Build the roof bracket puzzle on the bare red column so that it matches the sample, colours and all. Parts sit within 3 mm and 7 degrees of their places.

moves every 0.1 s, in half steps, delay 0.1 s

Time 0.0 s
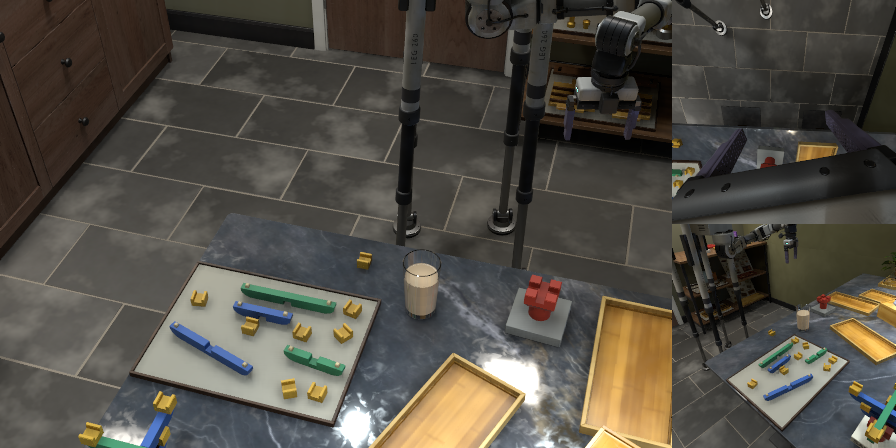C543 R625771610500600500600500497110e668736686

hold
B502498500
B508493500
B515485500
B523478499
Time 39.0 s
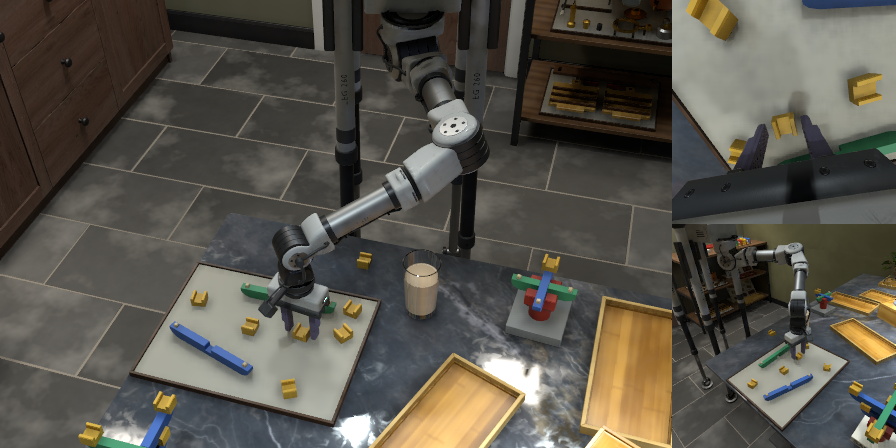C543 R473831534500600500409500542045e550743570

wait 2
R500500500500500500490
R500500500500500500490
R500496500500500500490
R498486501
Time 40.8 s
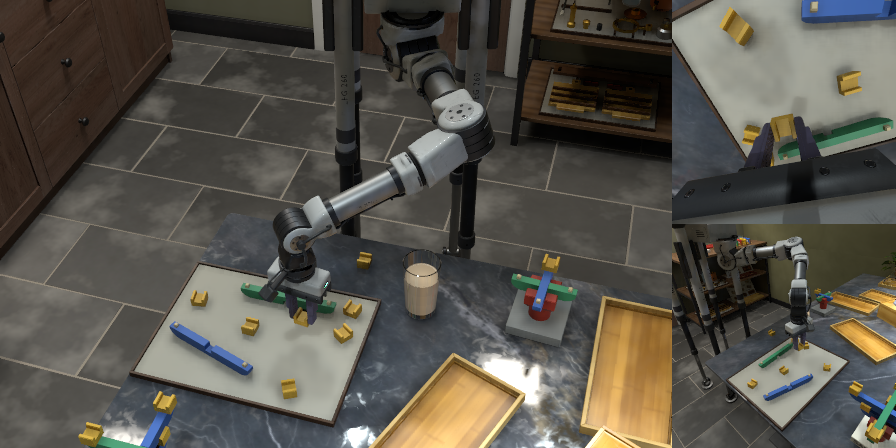C543 R475818533500600500409500542029e553736571

R591458485500498500500
R600466485
R604470483
R607474481502498499500
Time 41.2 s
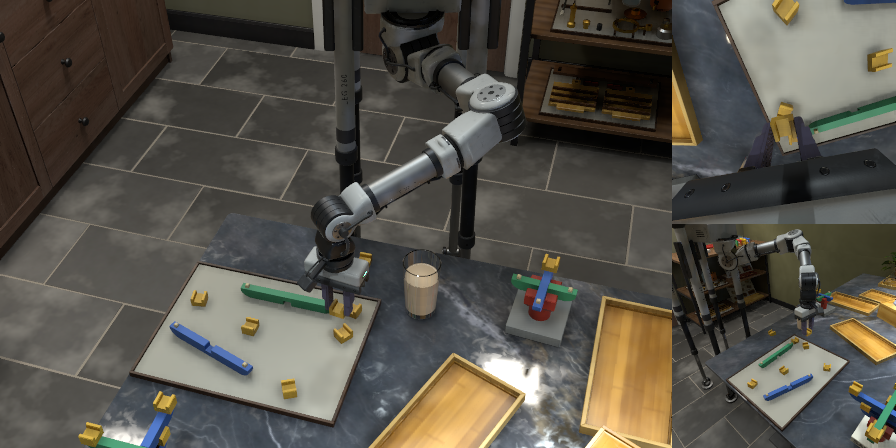C543 R494809530500600499409500541029e567730577

R608478483
R608480488
R605480491500498500500e566496545
R605478494
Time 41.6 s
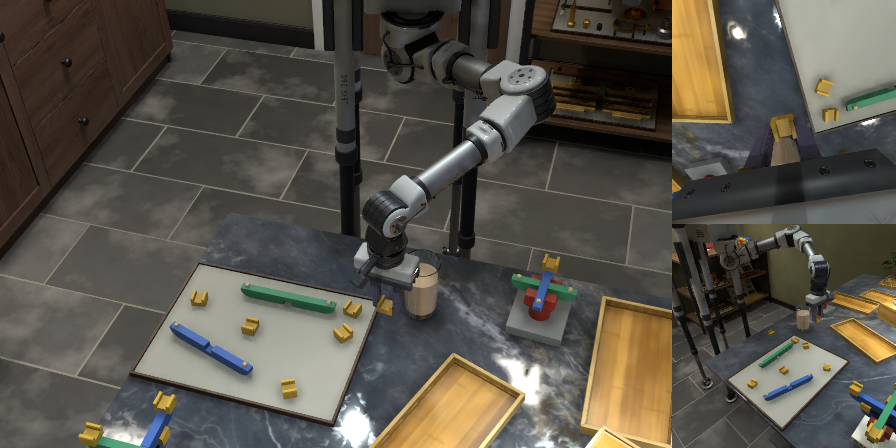C543 R518805527500600500408500540029e582727585

R606478496
R605478498
R606480500500498500500
R608482501
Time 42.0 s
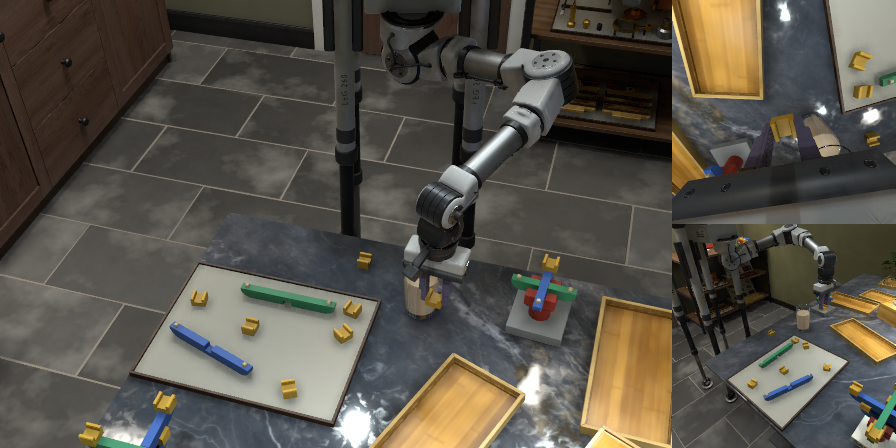C543 R540800527500600500408500539029e594726596

R607482504
R605480507
R604480510500498500500
R604484510
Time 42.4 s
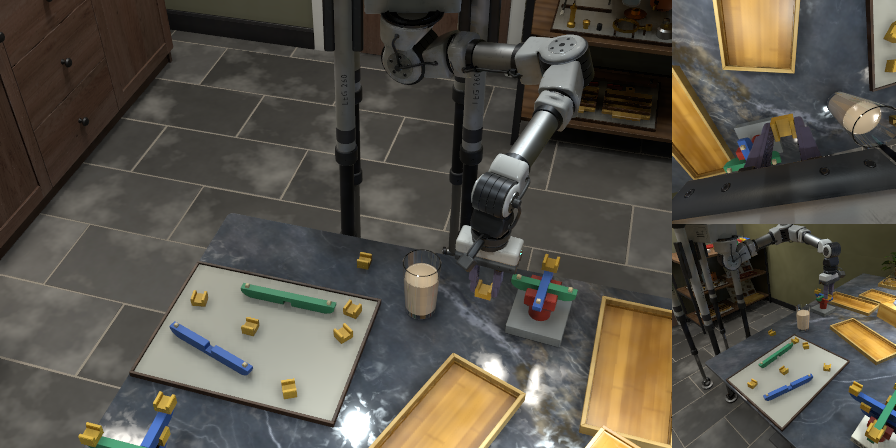C543 R563796528500600500408500539029e603725607

R603494508
R594508508
R568528506
R538542503
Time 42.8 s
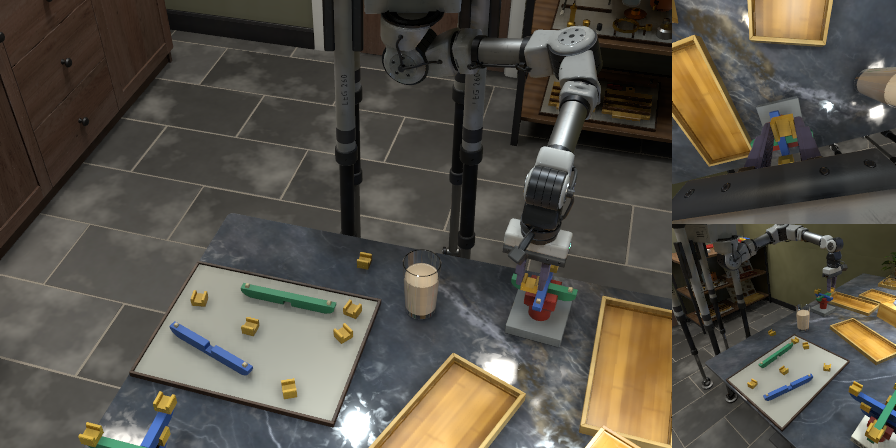C543 R583796530499600500407500538029e609726616

R514538502
R504526500
hold
R500502500500498500500
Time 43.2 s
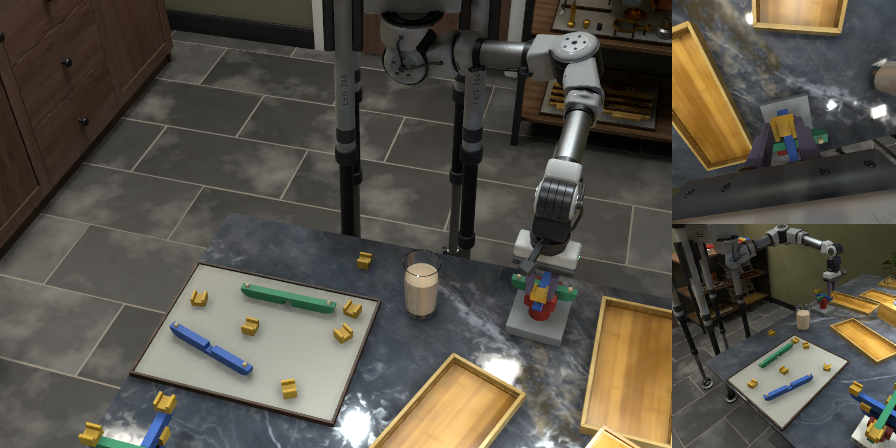C543 R587803530500600500407500538029e611729617

R498500501
hold
hold
hold
R501504497500502500500
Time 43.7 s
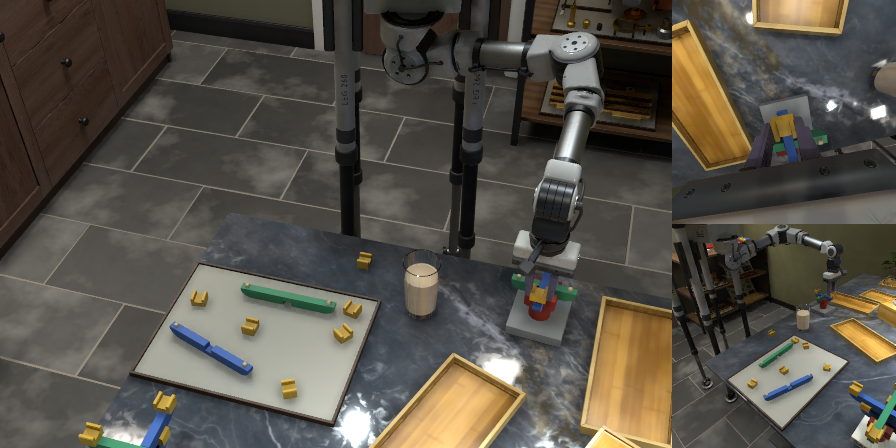C543 R586803531500600500407500537029e611729617

R501510497
R500514500
R500514500
R500510500
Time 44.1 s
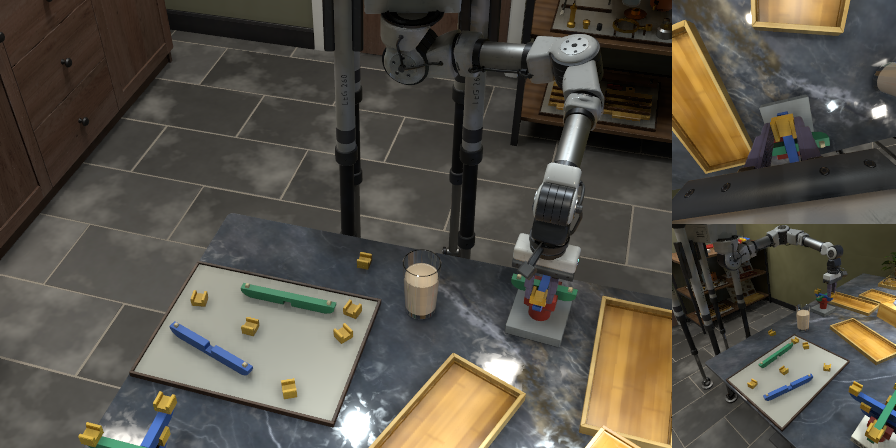C543 R587805530500600500407500538029e611730616

R500506500
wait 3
R500500500500500500514
R500500500500500500513
hold
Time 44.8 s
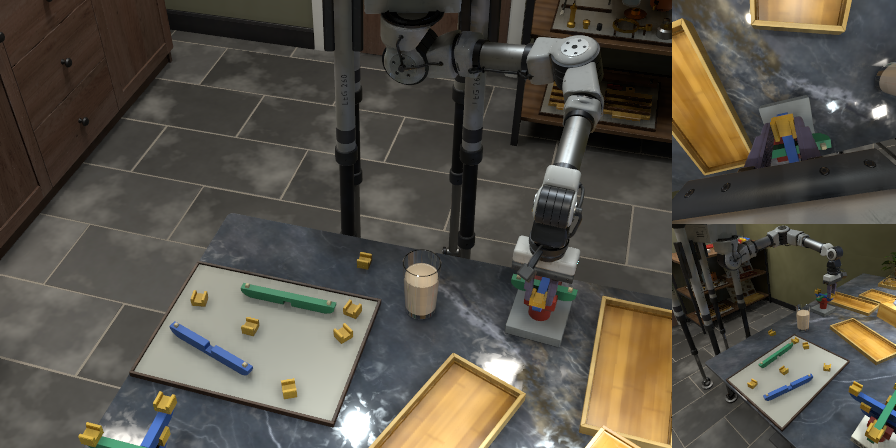C543 R587806530500600500407500538029e611731616

hold
hold
hold
R500492500500500500504
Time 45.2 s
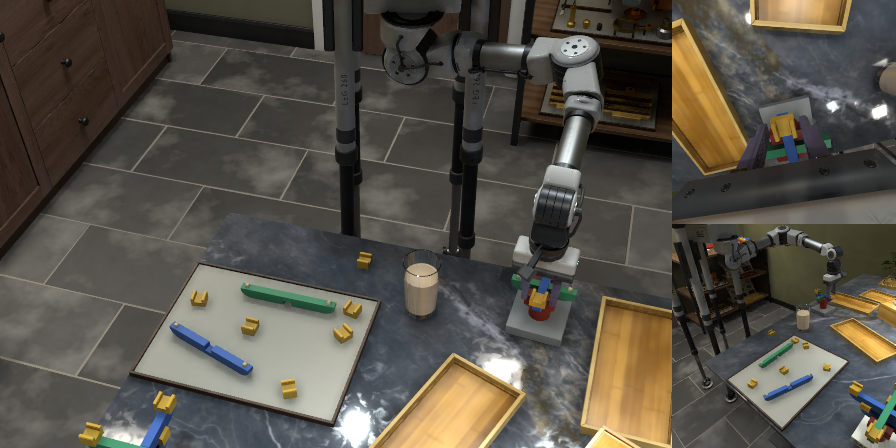C543 R587806530500600500407500538042e611731616

R503476501
R488460499500498500500
R462454495500492500500
R429464489500482500500
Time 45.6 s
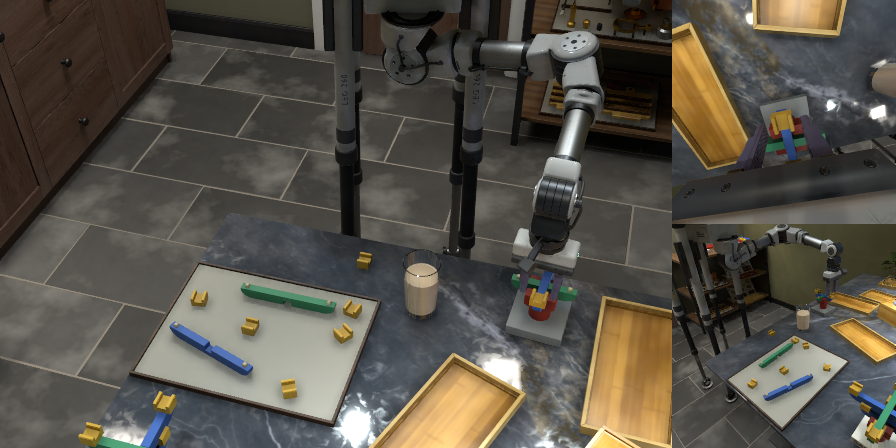C543 R585800530500600500407500537046e610729616

R406486487500472500500
R393504489500466500500
R392516490500464500500
R390522491500464500500
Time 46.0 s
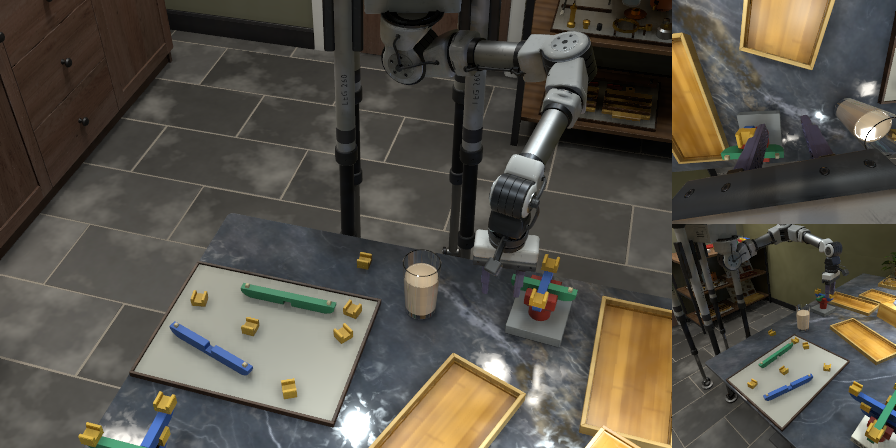C543 R565798527500600500401500516046e605725609

R387522490500464500500
R385520494500464500500
R387520499500464500500
R388520505500464500500
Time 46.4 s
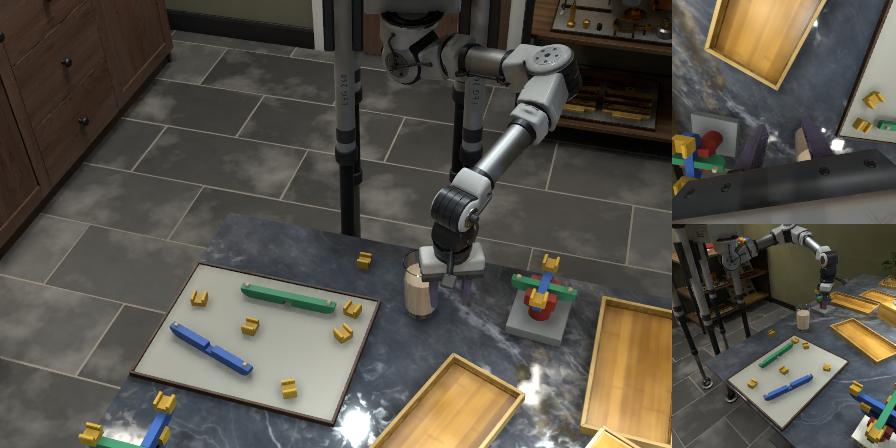C543 R538803526501600500401501486046e592724595

R388520510500464500500
R390520513500464500500
R392522517498464501500
R394528520498464501500
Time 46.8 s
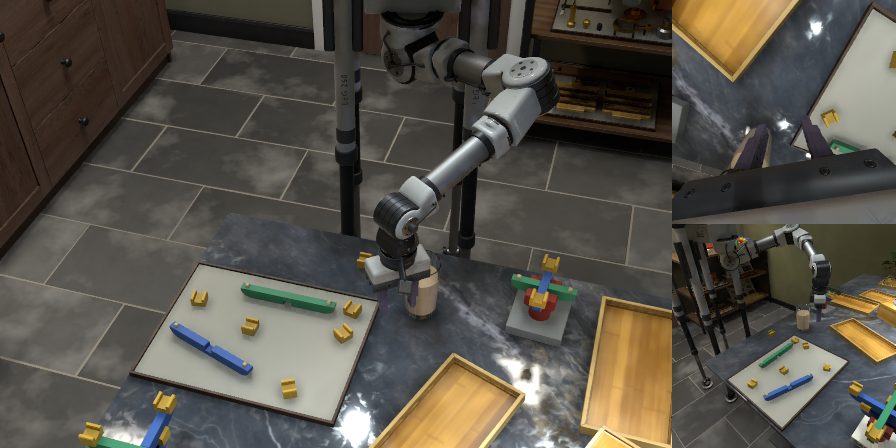C543 R517807528501600500407501464046e583724587

R397536523501466502500
R413546519501472502500
R438554516500482500500
R463550510498490501500
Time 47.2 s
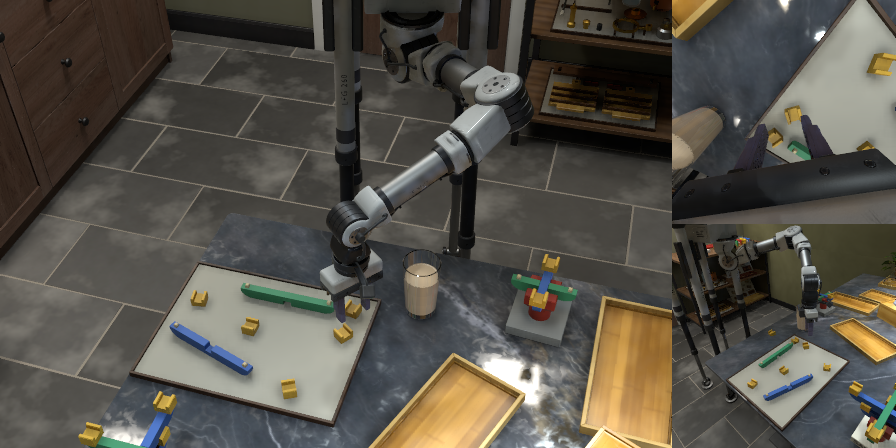C543 R497815532500600500417500444046e570727579

R485538505
R498522501
R500508500
hold
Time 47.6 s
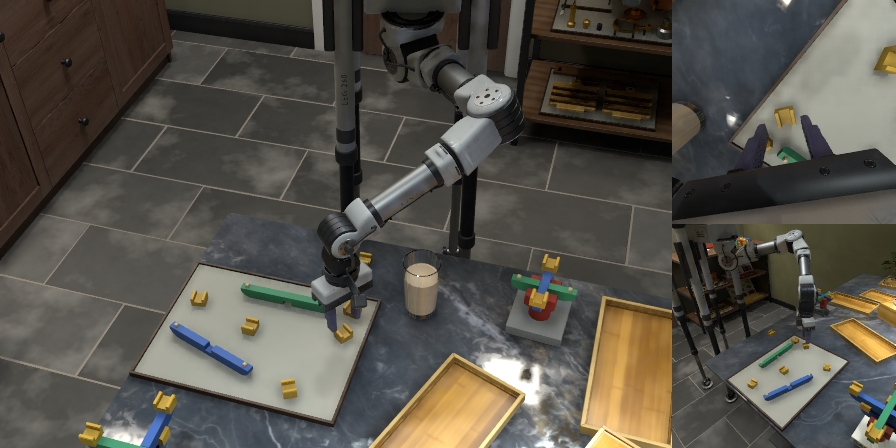C543 R494822533500600500419500441046e566731576

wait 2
R498510501500502500500
R499522503500504500500
R499534503
R500538500500502500461
